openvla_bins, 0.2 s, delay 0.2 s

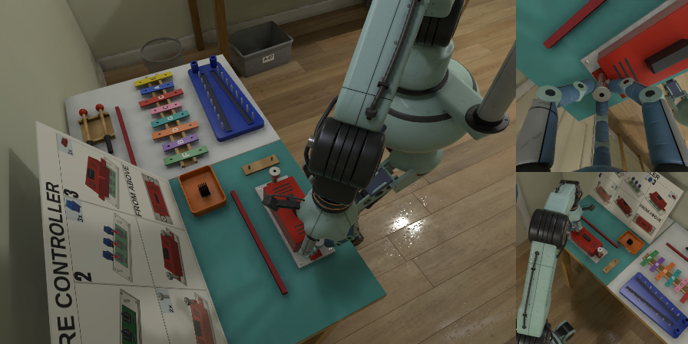R 111 125 592, 1 59 81, 61 -64 46, 23, tips 0 -20 147, 16 9 147, -16 9 147. Camera 1420, -1 -59 -81

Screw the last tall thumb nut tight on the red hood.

128 128 128 128 133 135 9 128 128 128 128 128 128 128 128 128
